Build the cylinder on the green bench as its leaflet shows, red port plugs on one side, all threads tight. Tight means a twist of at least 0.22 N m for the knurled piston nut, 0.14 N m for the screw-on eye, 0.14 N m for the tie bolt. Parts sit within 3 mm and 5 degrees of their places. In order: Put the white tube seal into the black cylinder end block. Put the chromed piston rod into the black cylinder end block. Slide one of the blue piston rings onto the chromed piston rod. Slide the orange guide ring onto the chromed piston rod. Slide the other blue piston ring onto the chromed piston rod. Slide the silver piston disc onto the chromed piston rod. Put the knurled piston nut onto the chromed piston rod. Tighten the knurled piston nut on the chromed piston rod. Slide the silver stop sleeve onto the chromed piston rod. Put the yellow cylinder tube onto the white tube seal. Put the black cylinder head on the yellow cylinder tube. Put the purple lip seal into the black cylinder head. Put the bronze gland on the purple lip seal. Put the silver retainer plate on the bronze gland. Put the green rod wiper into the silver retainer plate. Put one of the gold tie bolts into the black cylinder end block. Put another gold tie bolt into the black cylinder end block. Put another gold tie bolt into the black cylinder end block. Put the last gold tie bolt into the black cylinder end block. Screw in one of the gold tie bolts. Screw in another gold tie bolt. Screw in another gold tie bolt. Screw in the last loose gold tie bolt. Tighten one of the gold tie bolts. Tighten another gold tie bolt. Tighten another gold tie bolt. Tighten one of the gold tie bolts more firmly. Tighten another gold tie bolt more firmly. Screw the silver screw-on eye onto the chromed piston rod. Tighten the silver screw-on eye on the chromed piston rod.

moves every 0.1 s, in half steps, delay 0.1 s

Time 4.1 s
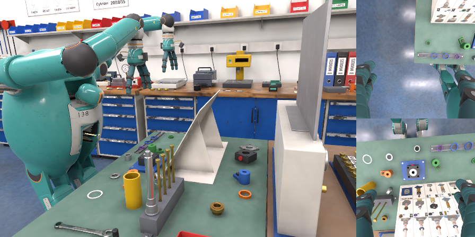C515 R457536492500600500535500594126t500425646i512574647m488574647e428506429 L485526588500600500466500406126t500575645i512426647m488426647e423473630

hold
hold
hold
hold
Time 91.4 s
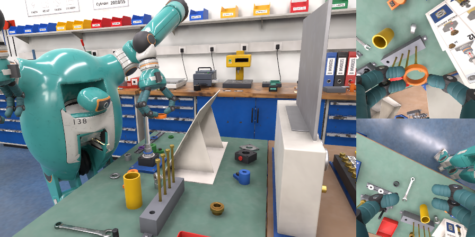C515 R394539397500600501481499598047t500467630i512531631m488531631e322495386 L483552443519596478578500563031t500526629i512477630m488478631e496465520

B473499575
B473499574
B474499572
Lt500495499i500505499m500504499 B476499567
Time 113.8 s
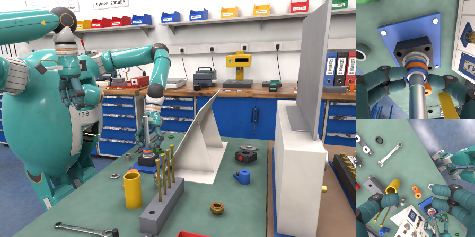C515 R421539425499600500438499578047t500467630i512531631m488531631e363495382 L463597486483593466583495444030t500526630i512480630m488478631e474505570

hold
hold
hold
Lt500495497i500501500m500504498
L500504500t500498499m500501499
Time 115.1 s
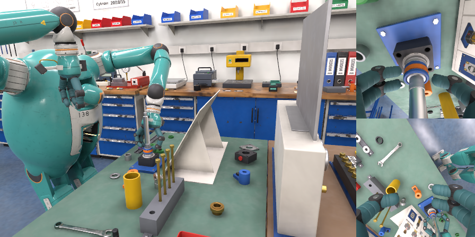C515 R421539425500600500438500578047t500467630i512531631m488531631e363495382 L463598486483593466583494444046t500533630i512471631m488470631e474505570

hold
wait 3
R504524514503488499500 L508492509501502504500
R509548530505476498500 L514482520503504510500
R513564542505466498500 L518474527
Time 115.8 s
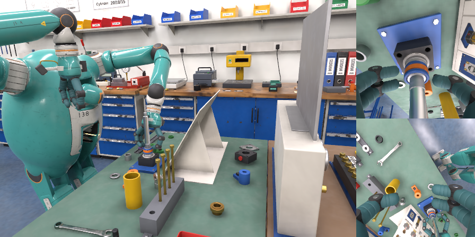C515 R422541427500600501435499576047t500467630i512531631m488531631e363496382 L463597486482592466583496444048t500533629i512468631m488468631e474506571

R514572551507460498500 L523466533501502503500
R515576554510458497500 L523454544504500501500
R519578551510458497500 L522442558504500499500
R517580550508458496500 L512436572508500496500
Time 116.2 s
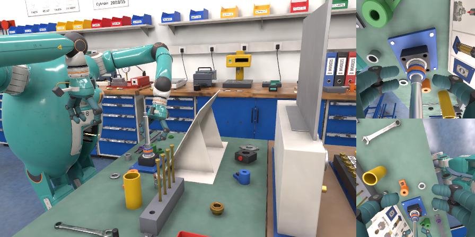C515 R425557437500600506416497554047t500467630i512531631m488531631e372504381 L468589494478592469582500443048t500533629i512468631m488468631e473503580

R516580552508458496500e548548508 L503438579511500493500
R515578554508458496500 L498438580513500492500
R515578554508458496500 L496438579514500490500
R517578554508458494500 L496434579514502490500e459452560
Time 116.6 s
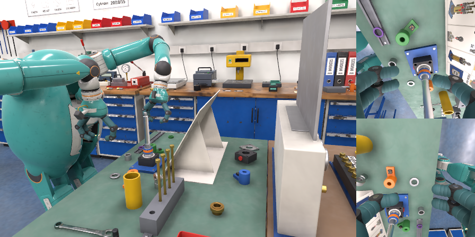C515 R429575449499599512403496524047t500467630i512531631m488531631e383515383 L469575511483595475582500443048t500533629i512468631m488468631e468492595

R517578554510458497500 L496434581515502493500e455456559
R516576548508462496500 L493434582515500493500e452464560
R512574538506468496500 L493436584513500492500e450474561
R506562521505478498500 L493436582513500492500
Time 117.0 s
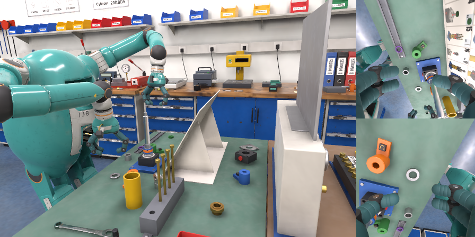C515 R433592461497598518400498493047t500467630i512531631m488531631e393529389 L469561529491598485582499443048t500533629i512468631m488468631e458483609

R502546507503488499500 L494434578515500493500
R498526499 L494438574515500493500
L496444568513500494500
R500500500 L497456554510500495500
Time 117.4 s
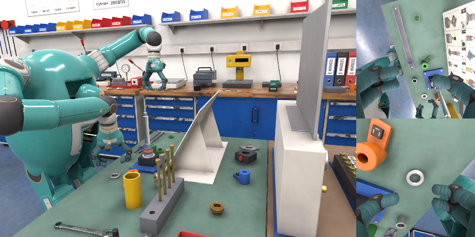C515 R433603463496598520402499481047t500467630i512531631m488531631e394536391 L467547547497600495582499443048t500533629i512468631m488468631e446480621

L498470537508500496500
L498484518
hold
hold
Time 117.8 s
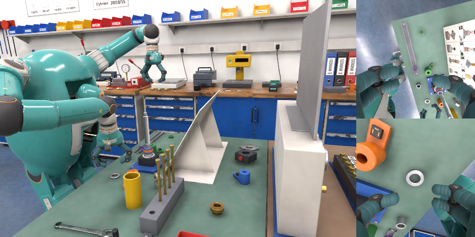C515 R433603463496598520402499481047t500467630i512531631m488531631e394536391 L467539556500600499582500443048t500533629i512468631m488468631e441481627

hold
R500516500
R498534499
R499542497
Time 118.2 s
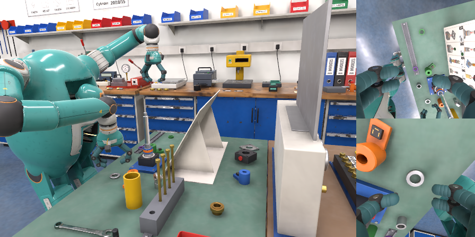C515 R433604463496598520402500482047t500467630i512531631m488531631e394536391 L467539556500600500582500443048t500533629i512468631m488468631e441480627

R501538498501500498500
R501530498
R501526498
R502520501
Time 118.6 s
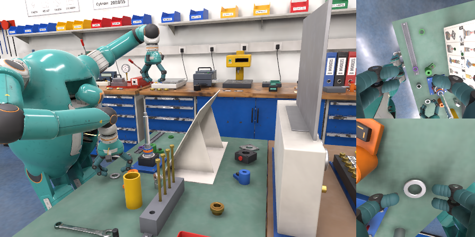C515 R433612463496598520402500481047t500467630i512531631m488531631e393541391 L467539556500600500582500443048t500533629i512468631m488468631e441480627

R501514503
hold
hold
Rt500503500i500496500m500496500
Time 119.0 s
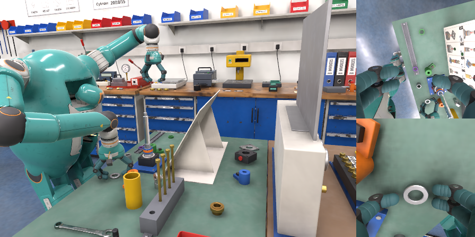C515 R433615463496598520402500481047t500467630i512531630m488531631e393543392 L467539556500600500582500443048t500533629i512468631m488468631e441480627

Rt500504500i500495500m500495500
Rm500495500
Rt500506500i500495500m500495500
Ri500495500m500495500
Rt500504500i500495500m500495500
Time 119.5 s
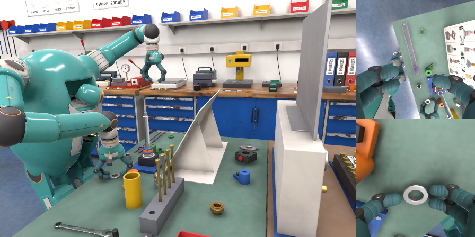C515 R433615463497598520402500481038t500471630i512527630m488526631e393543392 L467539556500600500582500443048t500533629i512468631m488468631e441480627

Rt500503500i500495500m500495500
Rt500498500i500500501m500495500
Rt500499499i500499499m500499499
Rt500502498i500498498m500498498
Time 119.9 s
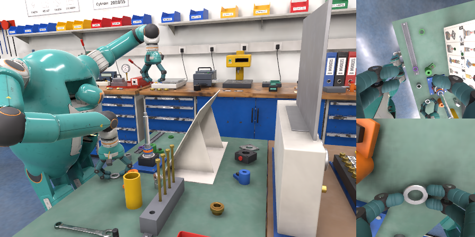C515 R433615463497598520402500481032t500474630i512523631m488522631e393543392 L467539556500600500582500443048t500533629i512468631m488468631e441480627

Rt500505498i500496498m500497498
Rt500504499i500497499m500498499
Rt500505499i500496499m500496499
hold
Ri500495499
hold
Rm500495498
hold
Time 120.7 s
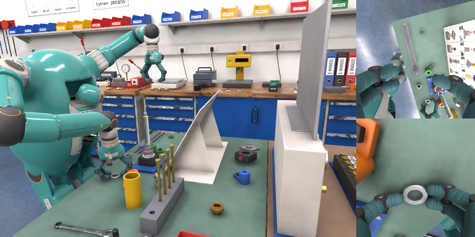C515 R433615463497598520402500481031t500474629i512523631m488522631e393543392 L467539556500600500582500443048t500533629i512468631m488468631e441480627

Rt500505498
hold
R500494500
R500488500
R500480500
R499476502
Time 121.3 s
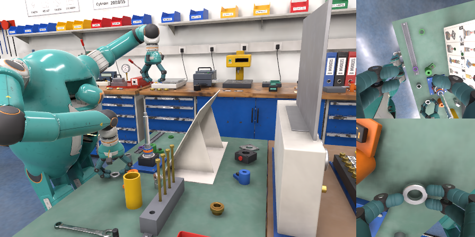C515 R433614463497598520402500481031t500474629i512522631m488521631e393542392 L467539556500600500582500443048t500533629i512468631m488468631e441481627

R504466506500502500500
R512452508500504500500
R521436513500506500500
R525424519499508502500
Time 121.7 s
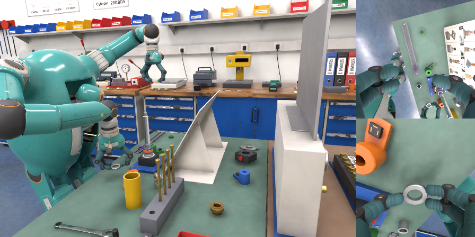C515 R435604465497598520401501484031t500474629i512522631m488521631e395538391 L467539556500600500582500443048t500533629i512468631m488468631e441480627

R532416524499508502500
R536412525500510500500
R535410527500510500500
R533408528500510500500e537448523
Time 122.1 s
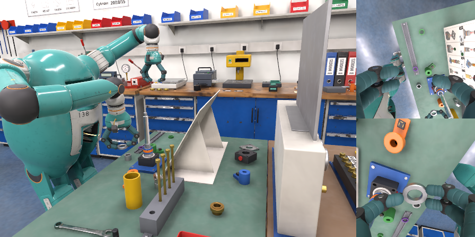C515 R442586470498598520400500491031t500474629i512522631m488521631e402530394 L467539556500600500582500443048t500533629i512468631m488468631e441480627

R533408528500510500500e534446524
R531408525502510501500e531450525
R531412525502510501500
R535414527500510500500
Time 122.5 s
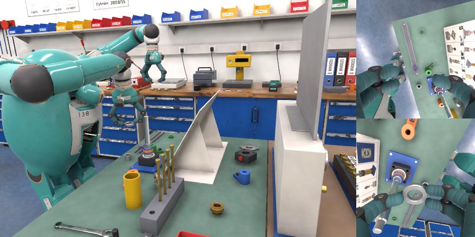C515 R449565476500598520400500499031t500474629i512522631m488521631e410518400 L467540556500600500582500443048t500533629i512468631m488468631e441480627

R547436535500510500500
R555464542500510500500
R547492535500508500500
R532508524 L502500501
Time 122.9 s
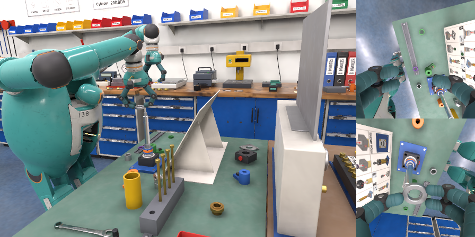C515 R460553484501598520400500506031t500474629i512522631m488521631e418511409 L467539556500600500582500443048t500533629i512468631m488468631e441480627

R515510511500502500500
hold
hold
R500500500501500498500
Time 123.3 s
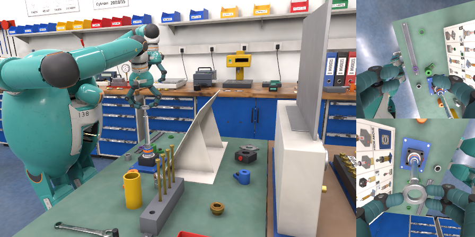C515 R463555486501598520400499507031t500474629i512522631m488521631e422512413 L467539556500600500582500443048t500533629i512468631m488468631e441480627

R500504500
R500508500
R500510500
R499510502
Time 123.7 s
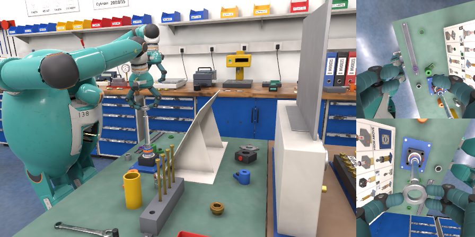C515 R463556486502598520400500508031t500474629i512522631m488521631e421512413 L467539556500600500582500443048t500533629i512468631m488468631e441480627

R499510502
R502510501
R502510501
R500510500
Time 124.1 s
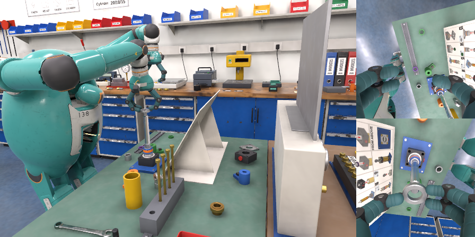C515 R463558486501598520400500507031t500474629i512522631m488521631e421514413 L467539556500600500582500443048t500533629i512468631m488468631e441480627

R500510500
R500510500
R500508500t500505499i500495498
R500508500
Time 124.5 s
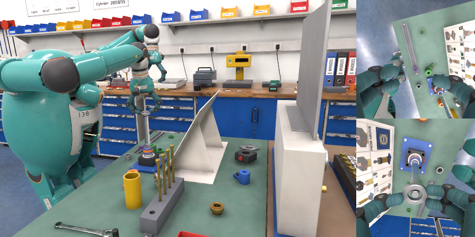C515 R463561486502598520400500507031t500474629i512522631m488521631e421515413 L467539556500600500582500443048t500533629i512468631m488468631e441480627

R500508500
R500510500
R500510500
R497508501
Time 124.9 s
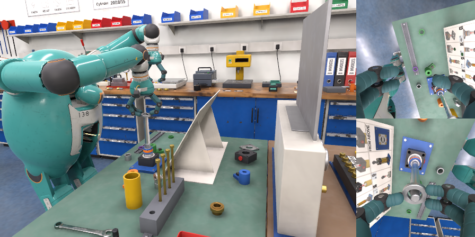C515 R463562486502598520400500507031t500474630i512522631m488521631e421516413 L467539556500600500582500443048t500533629i512468631m488468631e441480627

R499508502
R500510500
hold
hold
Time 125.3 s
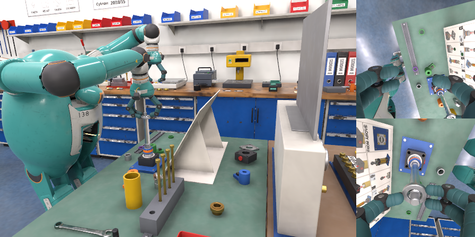C515 R463565486502598520400500507031t500474630i512522631m488521631e421517413 L467539556500600500582500443048t500533629i512468631m488468631e441480627

hold
R502522501509500499500e490514486
R503548499520500498500
R501562496524500498500
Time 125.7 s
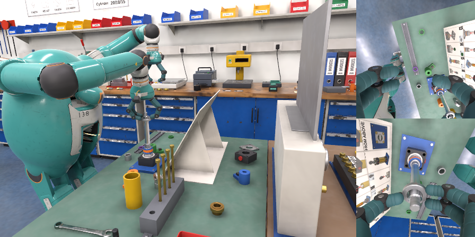C515 R463568486502597525400500507031t500474630i512522631m488521631e420519411 L467539556500600500582500443048t500533629i512468631m488468631e441480627

R501562498522500497500
R500562500515500499500
R500560500
R502554501
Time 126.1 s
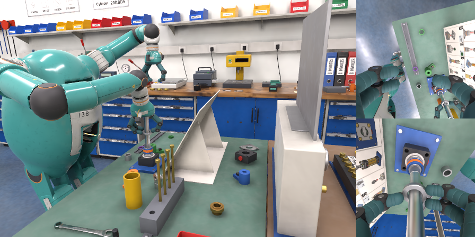C515 R463580486503593538400500507031t500474630i512522630m488521631e415531406 L467539556500600500582500443048t500533629i512468631m488468631e441480627

R500546500 L500500500
R500534500
R500524500
R499518502
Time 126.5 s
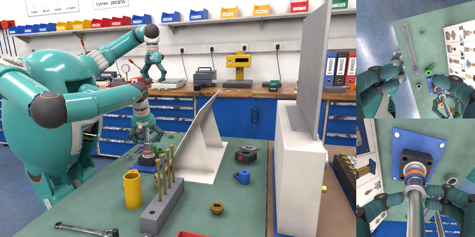C515 R463591486503592538400500507031t500474630i512522630m488521631e414537407 L467539556500600500582500443048t500533629i512468631m488468631e441480627

R500518500
R500516500
R500518500
hold
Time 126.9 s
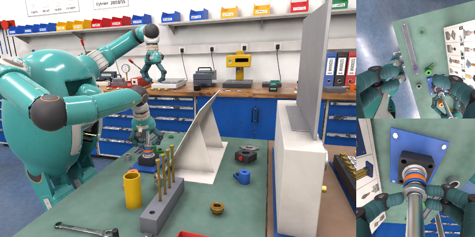C515 R463594486503592538400500507030t500474630i512521630m488521630e413539407 L467539556500600500582500443048t500533629i512468631m488468631e441480627

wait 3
Rt500503499i500498499m500498499
Rt500500501i500499500m500499500
Rt500498500i500501500m500502500
Rt500497500i500503500m500503500
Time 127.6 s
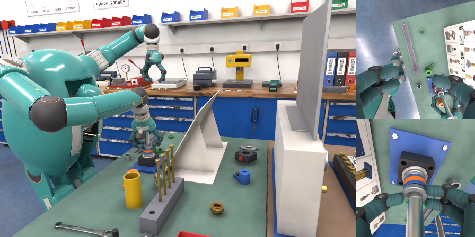C515 R463595486503592538400501507030t500474630i512522630m488521631e413539407 L467539556500600500582500443048t500533629i512468631m488468631e441480627

Rt500495500i500504500m500505500
Rt500492501i500509500m500510500
Rt500494500
Rt500497500
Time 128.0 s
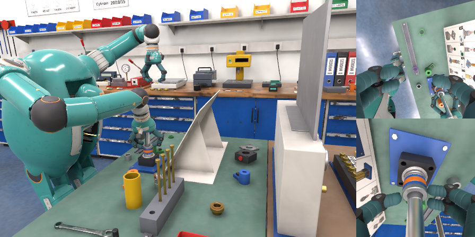C515 R463595486503592538400500507040t500469630i512526630m488526631e413539407 L467539556500600500582500443048t500533629i512468631m488468631e441480627

Rt500500499
hold
hold
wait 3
R500490487
